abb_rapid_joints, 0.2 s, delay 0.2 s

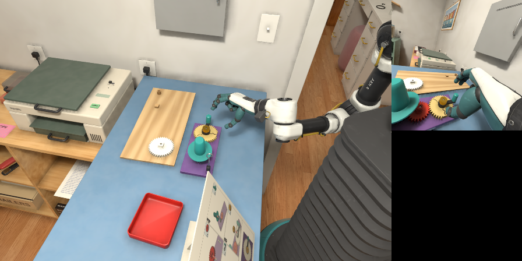R joints -16 9 117 -50 -61 86, 389 -383 129, 52 -28 -81, 31 -82 48, 66, tips 15 6 124, 24 85 125, 6 88 125, -10 40 66, -21 39 59. Torso joints 441. Base. Camera 700 273 783, -22 -67 -71, -95 30 2
MoveAbsJ [-16.1,9.4,117.0,-50.4,-61.5,86.2], vmax, fine, tool0;
g_MoveTo 65.6;
Set_thumb [15.2,5.9,124.4];
Set_index [23.9,84.8,125.5];
Set_middle [5.9,88.2,125.3];
Set_ring [-9.8,39.6,66.4];
Set_little [-20.9,38.7,59.5];
Set_torso [441.3];
Set_base [0.0,0.0,0.0];

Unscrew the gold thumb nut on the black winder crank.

MoveAbsJ [3.7,12.4,108.8,-29.7,-90.7,69.8], vmax, fine, tool0;
g_MoveTo 42.1;
Set_thumb [15.0,16.7,124.4];
Set_index [23.9,73.9,125.4];
Set_middle [5.8,75.8,125.4];
Set_ring [-9.9,39.8,66.1];
Set_little [-20.7,38.7,59.4];
